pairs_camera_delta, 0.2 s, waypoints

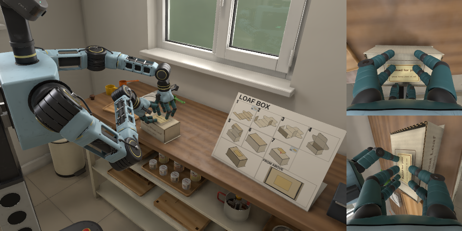R -89 0 1259, 56 38 73, -52 85 -5, 17, tips 18 -16 130, 19 16 130, -19 16 130, -19 -16 131. L -38 -10 1306, 4 85 53, 69 36 -63, 39, tips 18 28 131, 19 -27 131, -19 -27 131, -19 27 131. Base. Camera 718, 2 -87 -48

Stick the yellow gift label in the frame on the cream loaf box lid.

R: position x=-13 y=+4 z=-10 rotation rx=-0.2 ry=+0.0 rz=+0.1 grip=+2 thumb thumb_x=+0 thumb_y=-1 thumb_z=+0 index index_x=+0 index_y=+0 index_z=+0 middle middle_x=+0 middle_y=+0 middle_z=+0 ring ring_x=+0 ring_y=-1 ring_z=+0 | L: position x=+0 y=+8 z=+4 rotation rx=+0.4 ry=+0.3 rz=-0.2 grip=+1 thumb thumb_x=+0 thumb_y=+0 thumb_z=+0 index index_x=+0 index_y=+0 index_z=+0 middle middle_x=+0 middle_y=-5 middle_z=+2 ring ring_x=+0 ring_y=+7 ring_z=+2 | base forward=+0 left=+0 turn_left=+0.0
